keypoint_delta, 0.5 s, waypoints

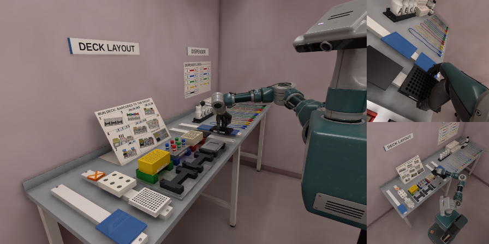R 220 403 1104, 0 100 0, 53 0 85, 75, tips 16 0 124, 23 90 125, 6 91 125, -10 43 57, -22 42 52. Base. Camera 489, -1 30 95, 100 4 0

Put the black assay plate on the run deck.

R446460412532500502469500497t501524500i500487500m500490499r499500499l500500500 B500500500
